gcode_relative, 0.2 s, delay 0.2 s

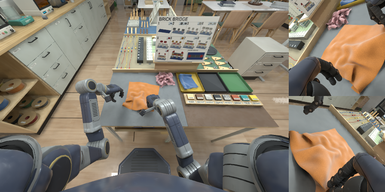R 430 -36 71, 9 3 -99, 93 34 10, 0, tips 14 37 126, 25 47 125, 6 50 127, -10 43 56, -22 42 51. L 473 181 103, 0 0 -100, -78 63 0, 37, tips 15 -21 124, 24 -73 125, 6 -73 125, -10 -40 66, -21 -40 59. Base. Head 0 54. Camera 105 1 644, 58 0 -81, 0 -100 0

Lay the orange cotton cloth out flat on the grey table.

T2 G91 G1 X0.5 Y-10.7 Z-8.4 A0.0 B0.2 C-6.6 S37.8
